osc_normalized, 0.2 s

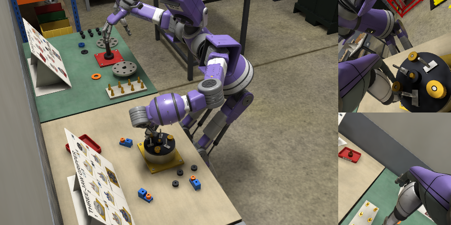R 422 -156 332, 0 0 -100, 100 0 0, 96, tips 15 -12 123, 21 106 124, 4 106 125, -13 107 122. L 467 314 92, 13 -21 -97, 85 52 0, 13, tips 16 -28 124, 15 -67 125, 7 -45 62, -10 -43 55. Base. Camera 887 1447 1211, -32 -70 -64, -90 43 -2

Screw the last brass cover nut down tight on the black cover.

[0.000, 0.000, 0.000, 0.000, 0.000, 0.000, -1.00, 0.000, 0.000, 0.000, 0.000, 0.000, 0.000, 0.000, 0.000, 0.000, 0.000, 0.000, 0.000, -0.003, -0.002, 0.009, 0.008, 0.002, 0.504, 0.70, 0.000, 0.013, 0.002, 0.003, -0.015, 0.001, 0.000, 0.000, 0.000, 0.000, 0.000, 0.000, 0.000, 0.000, 0.000]
